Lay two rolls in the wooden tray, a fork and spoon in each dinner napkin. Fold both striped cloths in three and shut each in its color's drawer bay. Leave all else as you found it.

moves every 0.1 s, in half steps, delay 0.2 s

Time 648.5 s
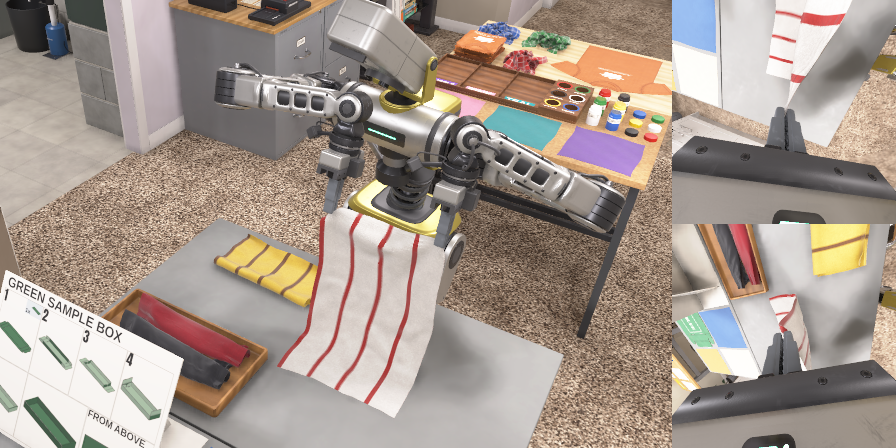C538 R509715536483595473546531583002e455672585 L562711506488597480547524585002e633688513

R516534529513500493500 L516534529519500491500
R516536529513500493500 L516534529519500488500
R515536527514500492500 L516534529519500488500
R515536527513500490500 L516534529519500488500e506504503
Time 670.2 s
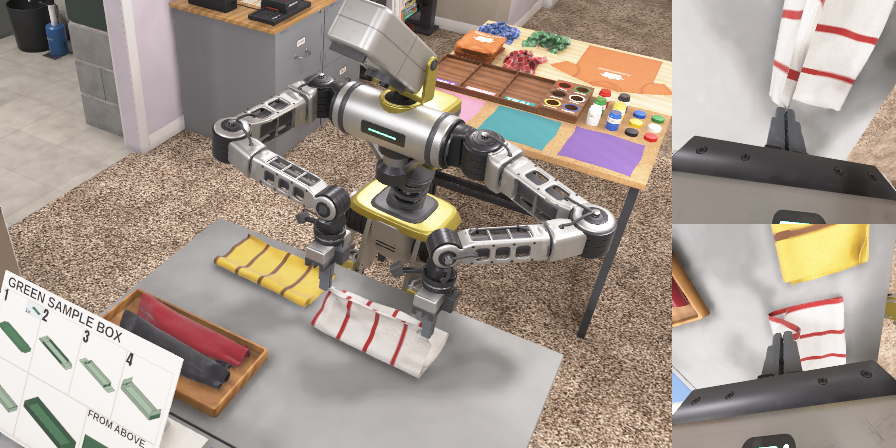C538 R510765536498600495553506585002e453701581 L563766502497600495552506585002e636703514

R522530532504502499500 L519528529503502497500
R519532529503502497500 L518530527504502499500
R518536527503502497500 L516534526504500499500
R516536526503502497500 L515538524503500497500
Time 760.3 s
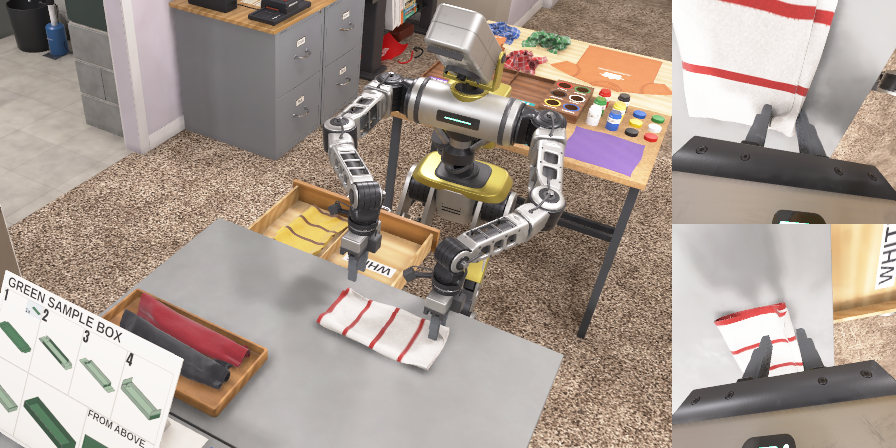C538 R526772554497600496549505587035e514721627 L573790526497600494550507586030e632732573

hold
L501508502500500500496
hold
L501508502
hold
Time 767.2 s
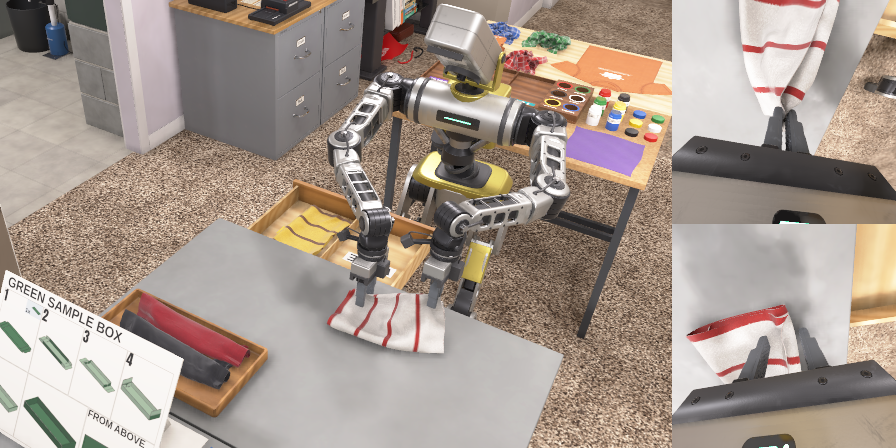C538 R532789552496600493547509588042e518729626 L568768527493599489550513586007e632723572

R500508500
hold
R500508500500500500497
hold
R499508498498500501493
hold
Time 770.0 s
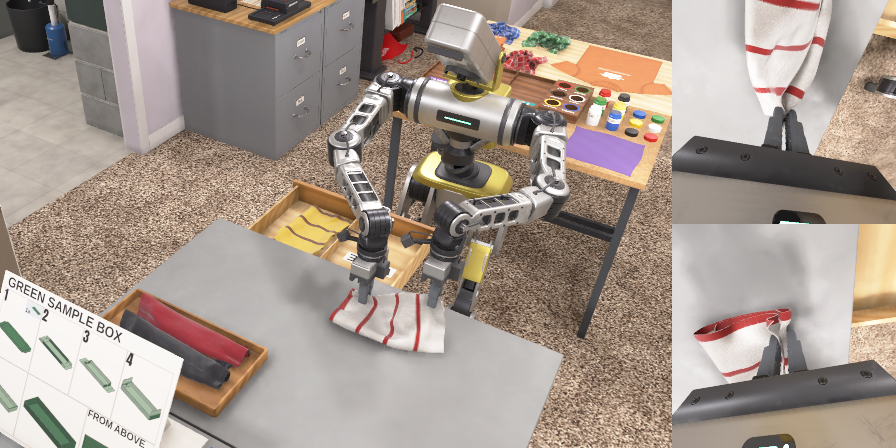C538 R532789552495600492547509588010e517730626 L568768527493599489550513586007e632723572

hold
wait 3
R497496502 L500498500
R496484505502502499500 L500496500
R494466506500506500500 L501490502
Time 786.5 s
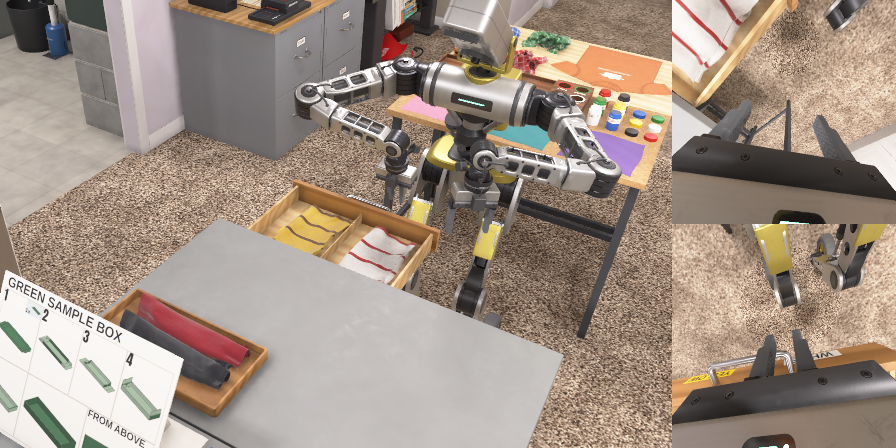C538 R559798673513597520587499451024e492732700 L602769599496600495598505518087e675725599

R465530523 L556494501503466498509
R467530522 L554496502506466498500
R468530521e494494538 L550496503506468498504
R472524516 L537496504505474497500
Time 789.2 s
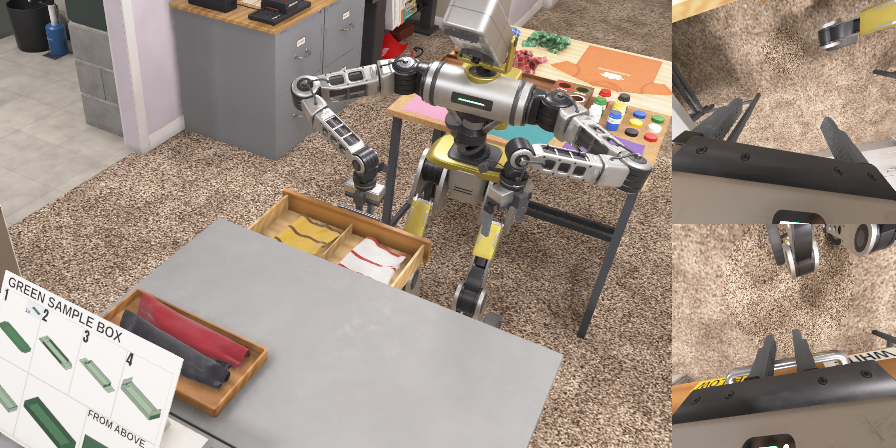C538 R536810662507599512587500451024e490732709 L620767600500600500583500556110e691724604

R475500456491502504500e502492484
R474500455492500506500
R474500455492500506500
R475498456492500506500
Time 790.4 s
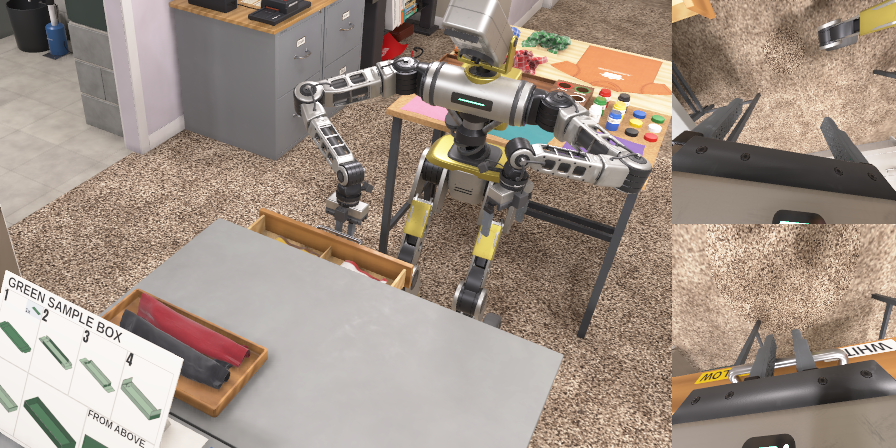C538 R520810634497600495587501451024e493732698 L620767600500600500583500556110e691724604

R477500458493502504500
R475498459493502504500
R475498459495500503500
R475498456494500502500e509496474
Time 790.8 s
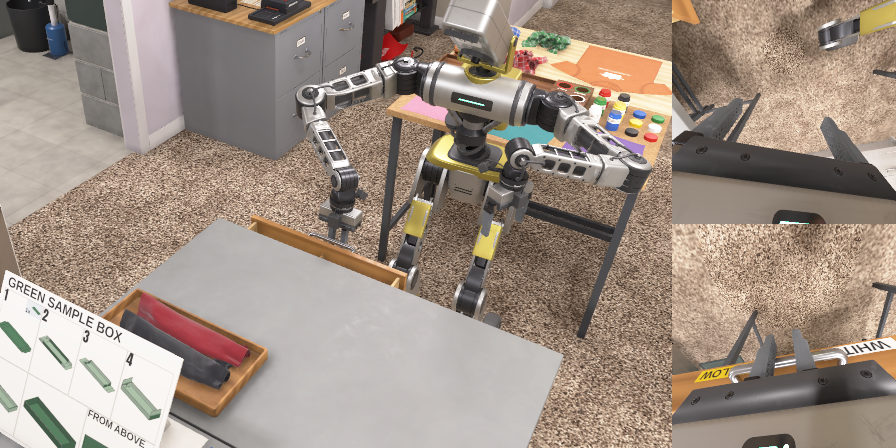C538 R515810625494599491587501451024e495733694 L620767600500600500583500556110e691724604

R475500456494500502500
R477500458495500503500
R482500466
R486500476497500502500
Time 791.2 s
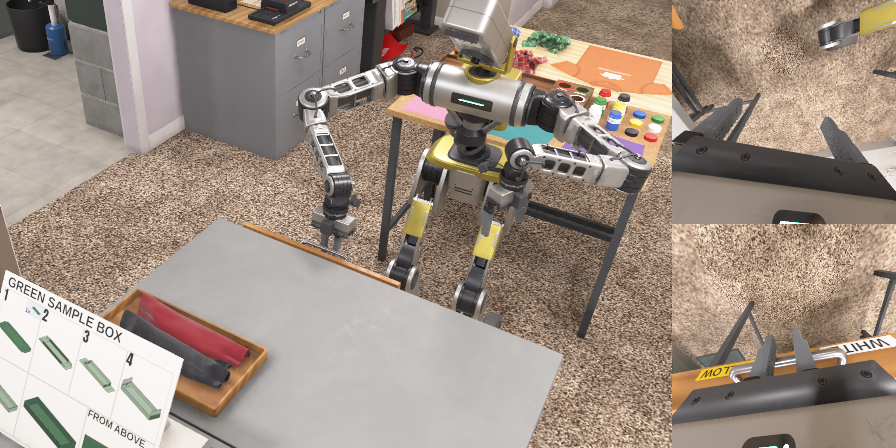C538 R510810615492599487587500451024e497733688 L620767600500600500583500556110e691724604

R494500487
hold
hold
R499500498
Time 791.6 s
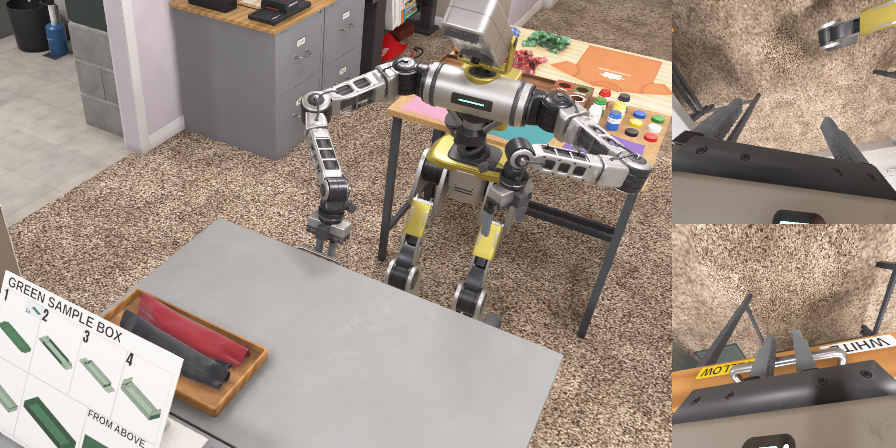C538 R507810611491598485588501452024e498733686 L620767600500600500583500556110e691724604

R498500497
R497500492
R495500489
R495500489
R495500489
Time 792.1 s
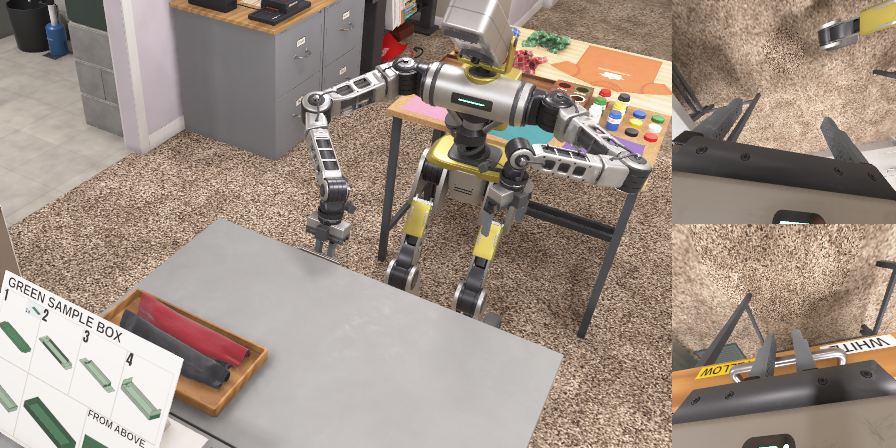C538 R507810610491598485588501452024e499733685 L620767600500600500583500556110e691724604

R495500489
R495500489
R495500489
R493500490
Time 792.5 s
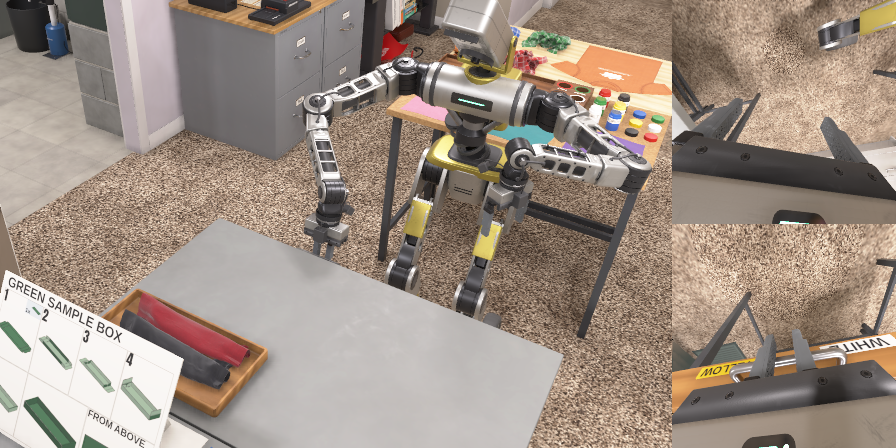C538 R506810608491598485587501452024e500734684 L620767600500600500583500556110e691724604

R495500489
R495498489
R496498491
R495498489
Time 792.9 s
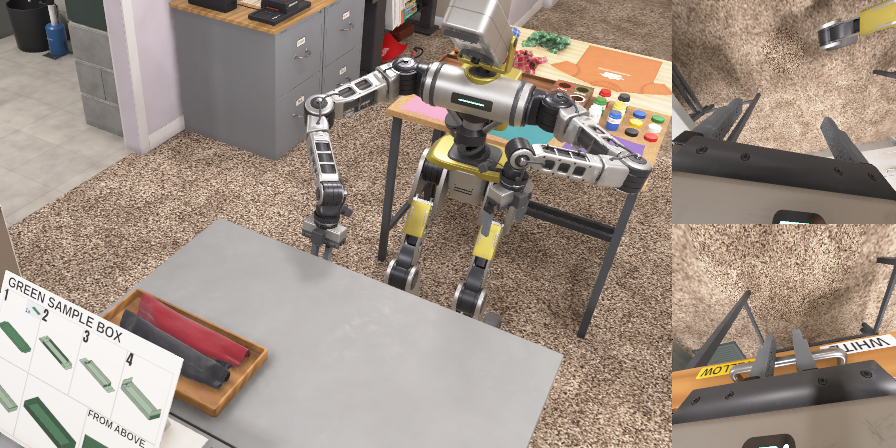C538 R504810606491598485588501452024e501734682 L620767600500600500583500556110e691724604

R495500489
R495500489
R500500500
hold
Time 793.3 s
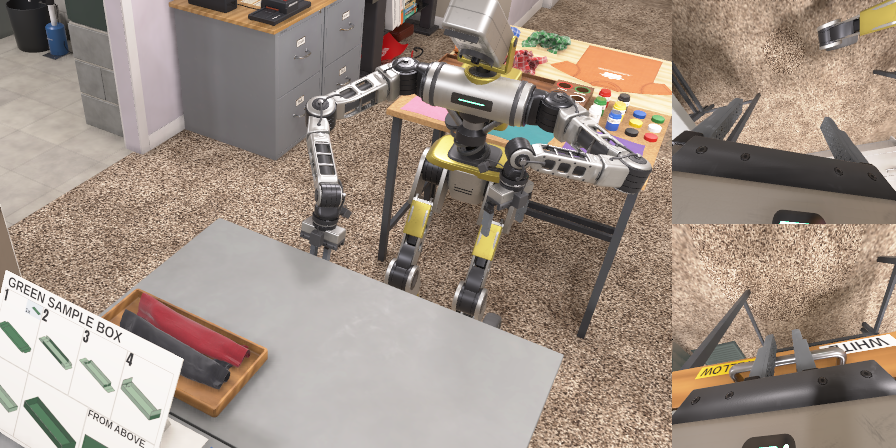C538 R504810605491599486588501452024e502734681 L620766600500600500583500556110e691724604

hold
hold
hold
hold
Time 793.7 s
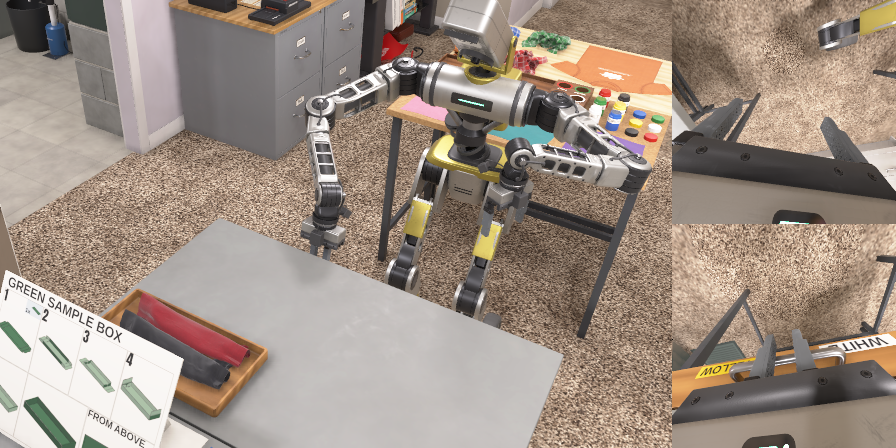C538 R504810604491598485588501452024e501734681 L620767600500600500583500556110e691724604

R506494513502502499508
R515484529503502498522
R520472544505500497500
R523464556505498497512
R517458561506496498500
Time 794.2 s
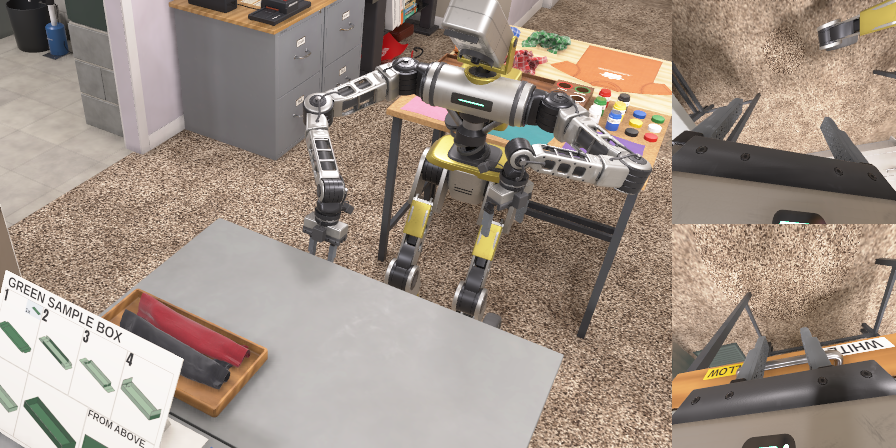C538 R507806610492599487587500451046e498732686 L620767600500600500583500556110e691724604

R508454562508492497511
R500452560508484497500
R492452560506478498509
R488452561506476498500
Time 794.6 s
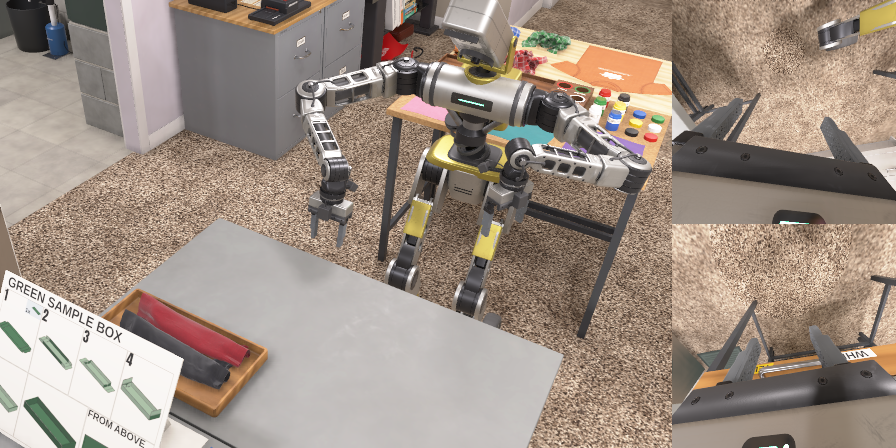C538 R509796623494599491590501457069e493727697 L620767600500600500583500556110e691724604

R485454561506474498509
R484456562506472498500
R482456563506472498508
R482456563504474499500
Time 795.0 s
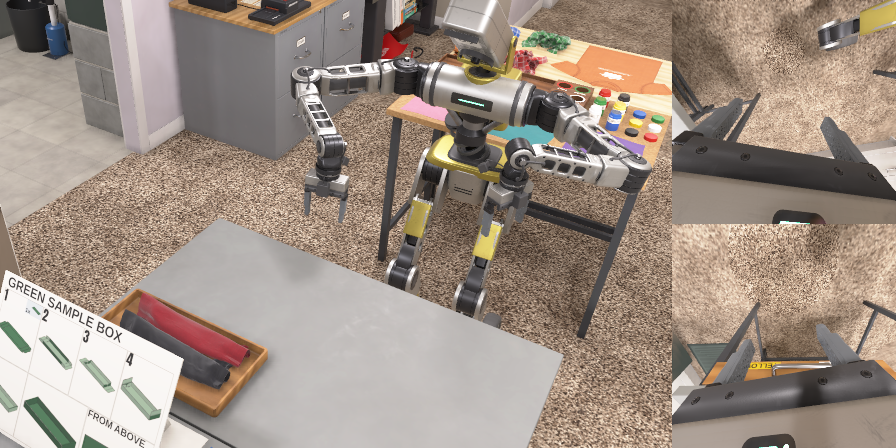C538 R506786637497600494597502476087e489722710 L620767600500600500583500556110e691724604

R482458563504472499507
R480460564506470498500
R479462565508470497506
R476464562506470498500
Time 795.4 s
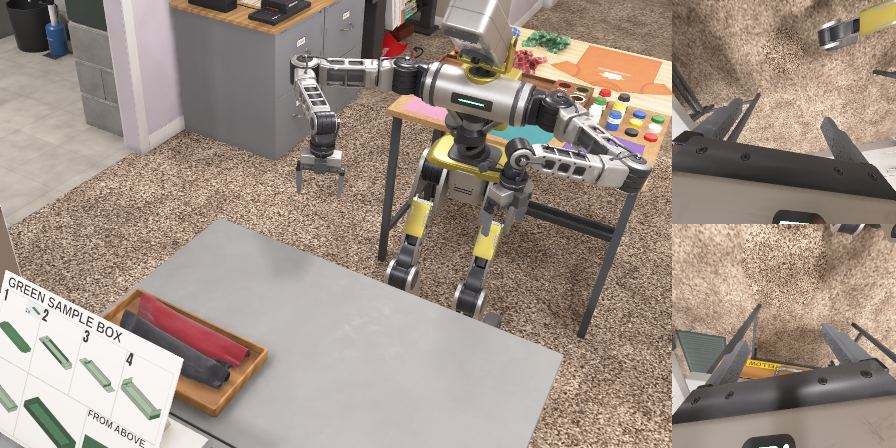C538 R502777651498600496600502498102e488719724 L620767600500600500583500556110e691724604

R477468559506470498500
R480476549504474499500
R485484534502482499500
R492492517502492499500
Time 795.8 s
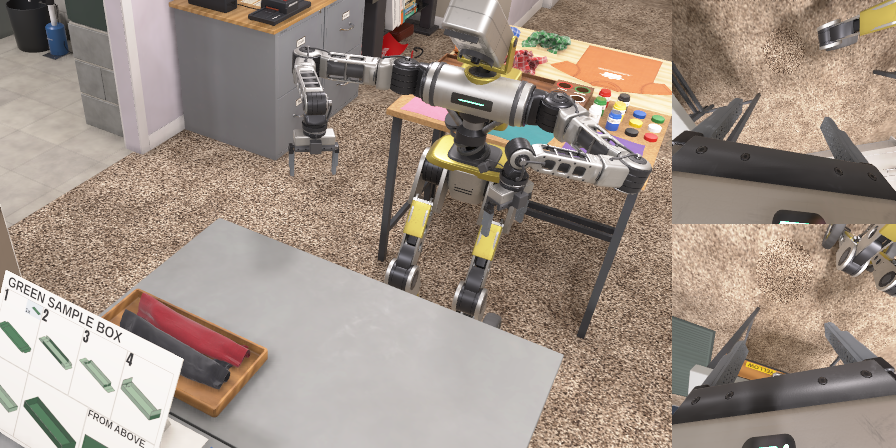C538 R497769664500600500598500520108e490719736 L620767600500600500583500556110e691724604

hold
hold
hold
hold
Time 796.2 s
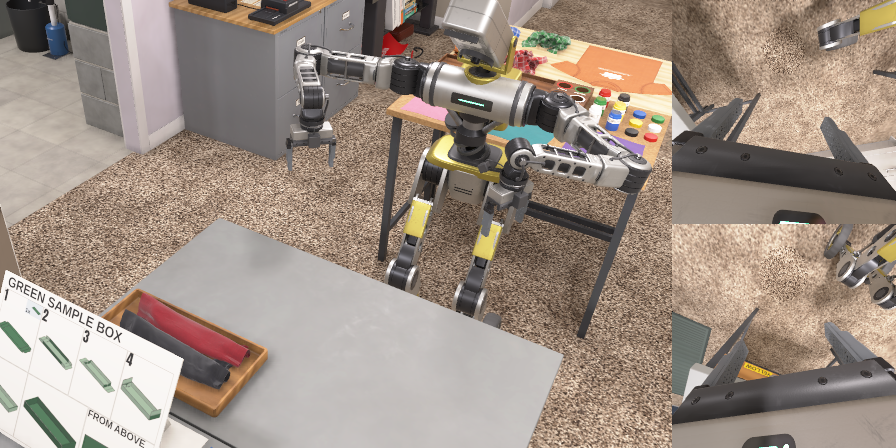C538 R496768666500600500597500524108e490719738 L620767600500600500583500556110e691724604

hold
hold
hold
hold
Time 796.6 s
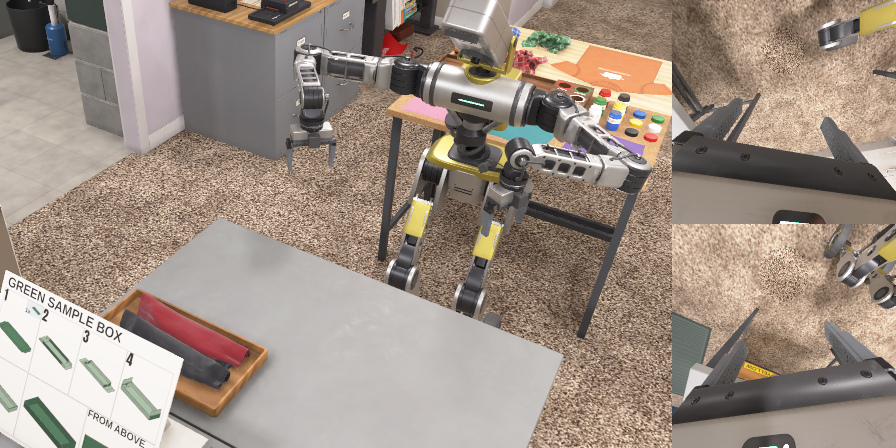C538 R496768666500600500597500523108e490719738 L620767600500600500583500556110e691724604

hold
hold
hold
hold
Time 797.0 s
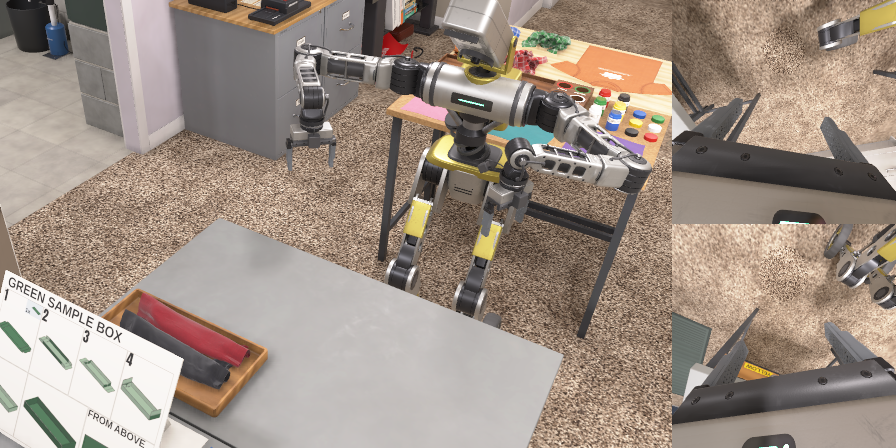C538 R496768666500600500597500523108e490719738 L620767600500600500583500556110e691724604

done
